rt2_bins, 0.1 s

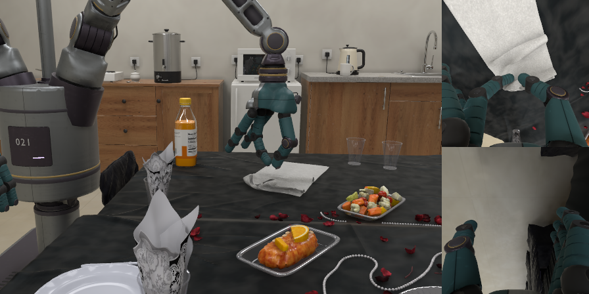R 741 126 49, 0 0 -100, 0 100 0, 202, tips 0 -119 232, 37 116 235, 0 116 235, -37 116 235. L 292 833 38, 1 1 -100, 73 69 1, 8, tips 0 22 230, 37 -161 209, 0 -15 232, -37 -158 212. Camera 1581 775 364, -97 -7 -22, -8 100 0

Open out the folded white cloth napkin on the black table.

0 128 128 128 128 128 128 0 128 128 128 128 128 128 128 128 128 128 128 128 131 128 127 128 128 133 167 128 133 128 128 128 128 128 125 128 128 127 127
